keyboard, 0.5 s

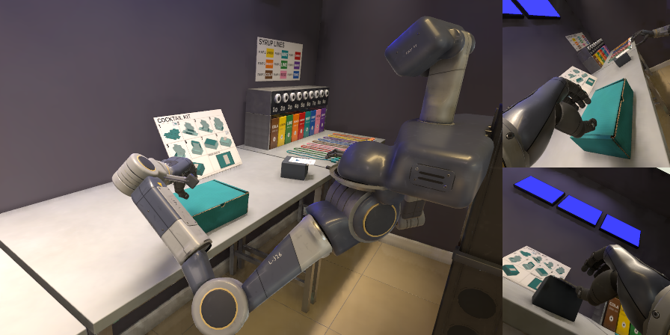R 365 402 1354, -94 17 29, -17 -98 5, 30, tips 15 24 124, 21 69 125, 4 69 125, -13 70 122, -28 72 109. L -156 324 795, 14 82 56, -20 57 -80, 30, tips 15 -24 124, 21 -70 125, 4 -69 125, -12 -70 122, -28 -72 109. Base. Camera 1368, 1 31 95, 100 -4 0

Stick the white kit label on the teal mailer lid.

R> a38 f10 w11 x3 thumb 0 4 0 index 0 -2 0 middle 0 -2 0 ring 0 -1 0 L> x1
